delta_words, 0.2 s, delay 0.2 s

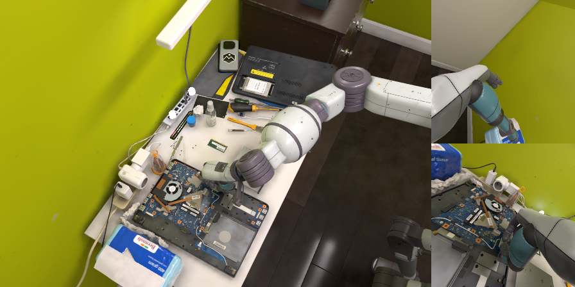R -23 1176 494, 0 100 0, -87 0 50, 0, tips 24 46 133, 27 71 135, 8 54 93. L -70 914 31, -72 22 65, 64 -12 76, 119, tips 21 13 152, 30 -130 154, 6 -130 154. Camera 1948, -2 87 49, 100 2 0

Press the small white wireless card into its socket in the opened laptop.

R down 8t500500500i500500500m500500501 L right 0
